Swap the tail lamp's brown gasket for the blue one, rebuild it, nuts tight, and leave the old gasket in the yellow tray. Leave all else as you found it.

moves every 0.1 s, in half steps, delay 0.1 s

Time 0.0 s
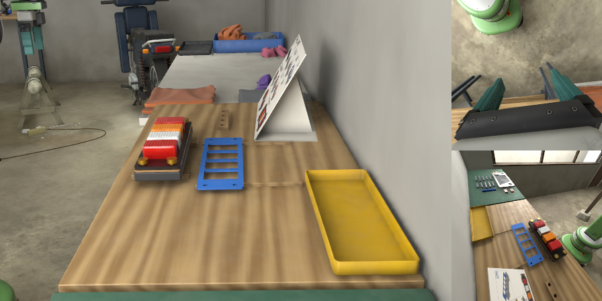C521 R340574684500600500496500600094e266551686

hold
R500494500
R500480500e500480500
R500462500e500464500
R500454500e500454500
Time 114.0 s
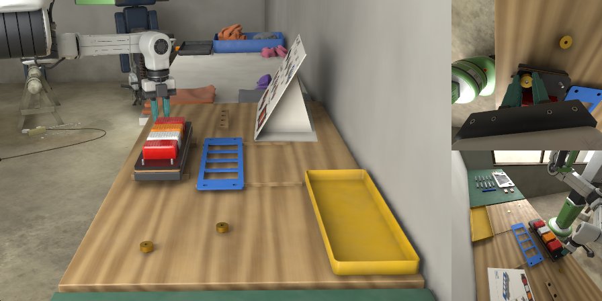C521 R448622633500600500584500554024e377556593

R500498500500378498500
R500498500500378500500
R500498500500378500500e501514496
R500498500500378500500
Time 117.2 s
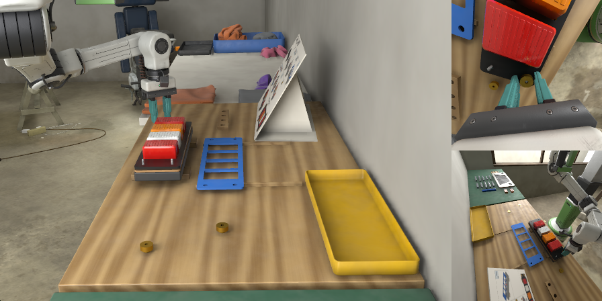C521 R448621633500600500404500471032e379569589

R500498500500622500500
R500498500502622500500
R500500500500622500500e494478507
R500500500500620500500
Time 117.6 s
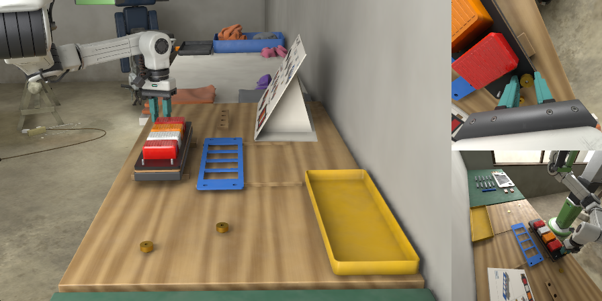C521 R448621633500600500417500556032e377564591

R500498500500620500500
R500498500500622500500e497478505
R498498500500622500500
R498500500500622498500
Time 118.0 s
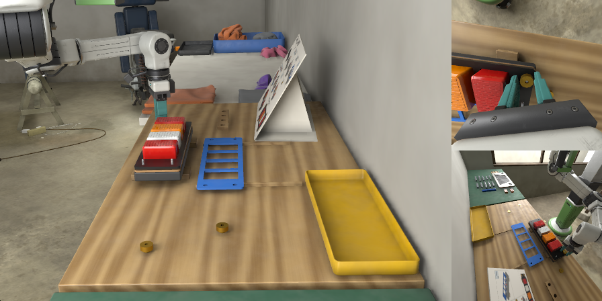C521 R448621633500600500491500600032e377559592

R500500500500622498500e495484503
R500498500502622500500
R500498500502622500500
R500500498500622500500e499484504
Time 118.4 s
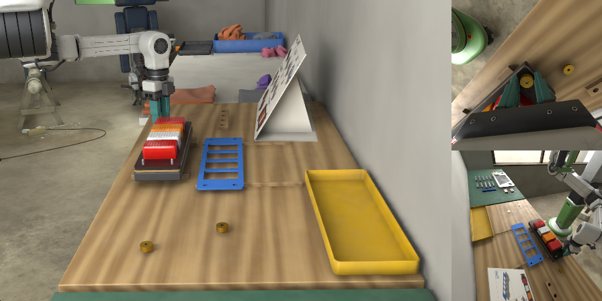C521 R448621633500600500579500561032e376557593

R500500500500622500500
R500500500500622498500
R500500500502620499500e497486503
R500498500502620500500
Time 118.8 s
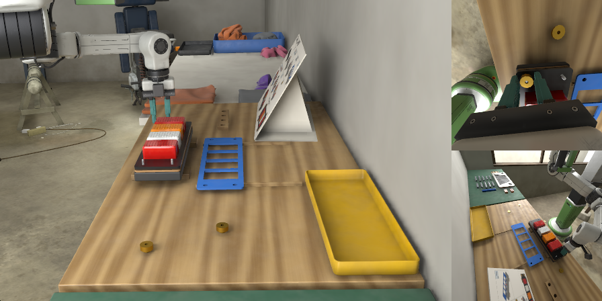C521 R448621633500600500599500488032e376554594

R500498500500614500468
R500500500500574500500
hold
R500498500500504500500
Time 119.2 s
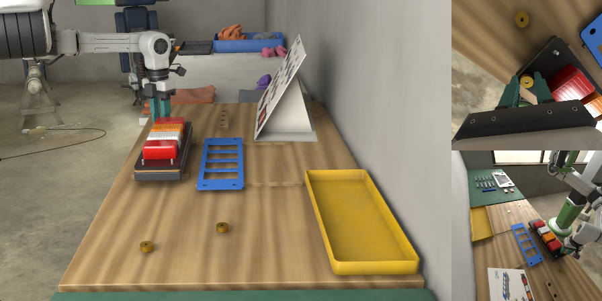C521 R448621633500600500578500438032e376553594

hold
hold
hold
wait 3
R500498500500450500500e500500500
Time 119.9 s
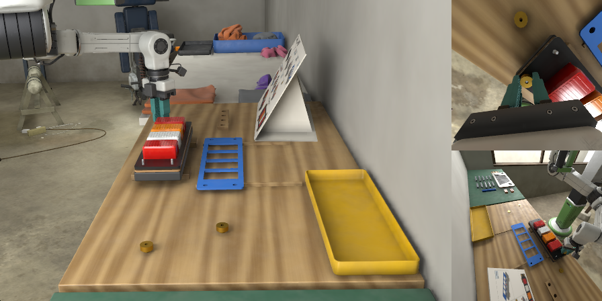C521 R448621633500600500578500438025e376553594

R500498500500400500500
R500498500500380500500e500508498
R500498500500380500500
R500500500498378500500
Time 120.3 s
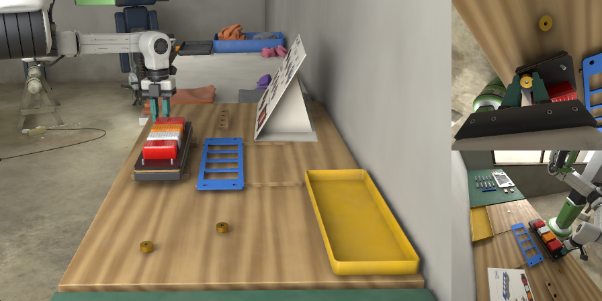C521 R448621633500600500600500501025e376554593

R500500500498378500500e500508498
R500500500498378500500
R500500500500378500500
R500500500500378500500
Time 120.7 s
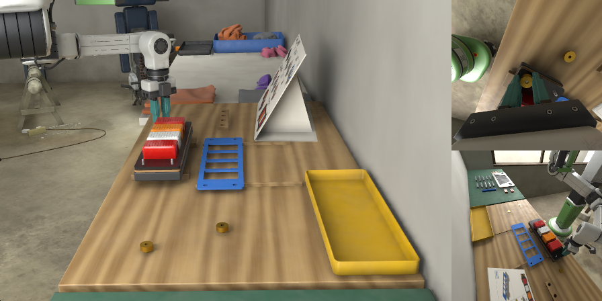C521 R448621633500600500562500578025e376557593

R500500500500378500500e501514496
R500500500498378500500
R500500500498378500500
R500500500498378500500e501518494
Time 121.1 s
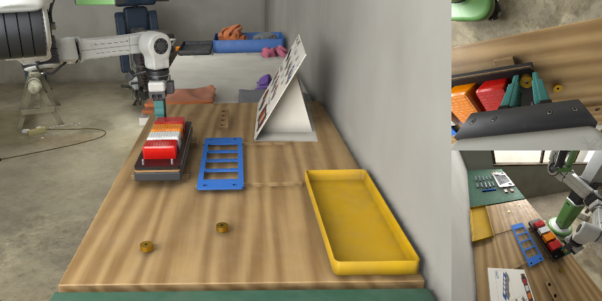C521 R448621633500600500478500598025e377561592

R500500500498378500500
R500500500498378500500e503518495
R500500500499378498500
R500500500499378498500e502522492
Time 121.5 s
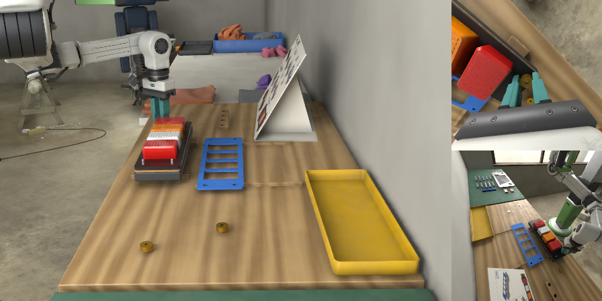C521 R448621633500600500410499544025e378565591

R500500500499378498500
R500500500498378500500e504520493
R500500500498378500500
R500500500500378500500
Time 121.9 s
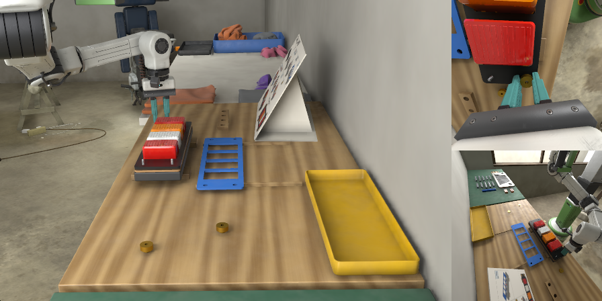C521 R448621633500600500414500448025e379569589

R500500500500378500500e506522491
R500500500500378500500
R500500500500388500515
R500500500500428500507
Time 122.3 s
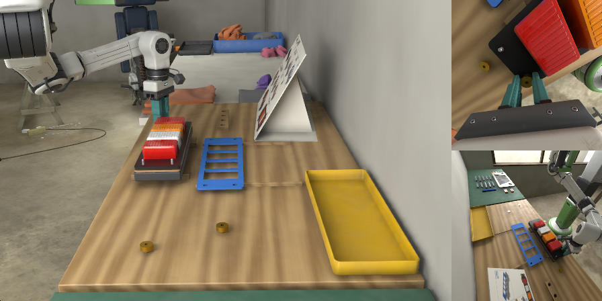C521 R448621633500600500475500403025e381574587

hold
hold
R500500500500508500500
R500500500500550500500e490484506
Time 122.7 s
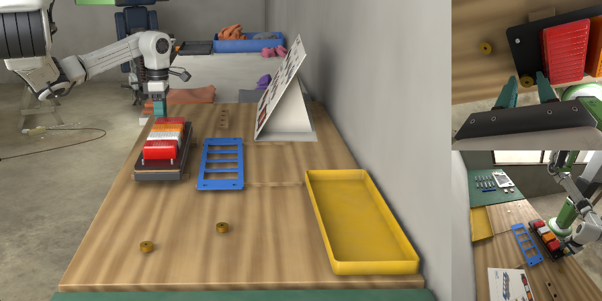C521 R448621633500600500495500400036e381575587

R500498500500594500500
R498498500500616500500
R500500498500622500500e490474508
R500498498500622500500
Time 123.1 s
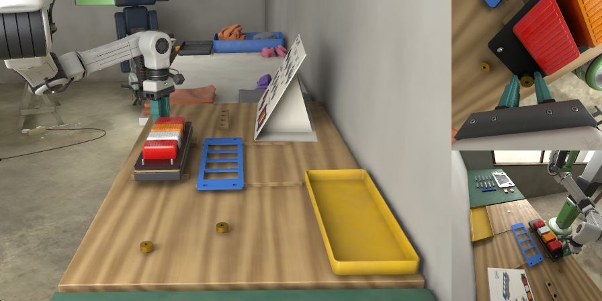C521 R448621633500600500434500424032e379570589

R500498500500622500500e492474508
R500498500500622498500
R498498500500622500500e492474508
R500498500500622500500
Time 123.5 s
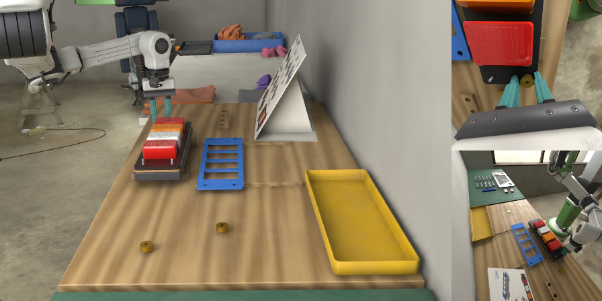C521 R448621633500600500400500504032e377565590

R500500500500620500500
R500500500500620500500e497480505
R498500500502622500500
R500498502502622499500
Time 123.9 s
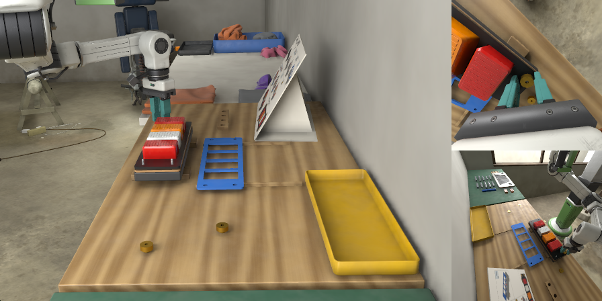C521 R448621633500600500440500580032e377561592

R500500500500622500500e497480505
R500500500500622500500
R500498500500622500500
R500498498502622500500e499484504
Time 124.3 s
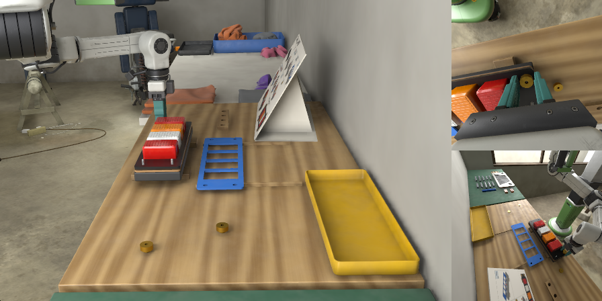C521 R448621633500600500535500594032e377558593

R500498500502622500500
R500500500500622500500
R500500500500620500500e499486504
R500498500500620498500
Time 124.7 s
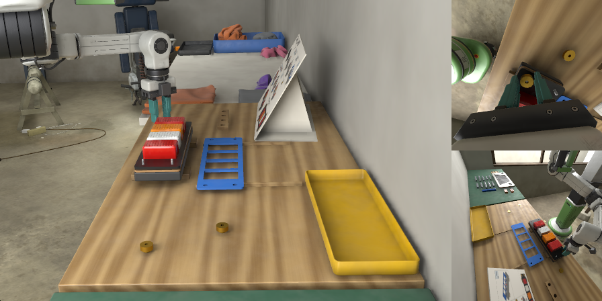C521 R448621633500600500591500542032e377555593

R498498500500622500500
R500500500500622500500e500486502
R500500500502614500468
R500500500502572500500
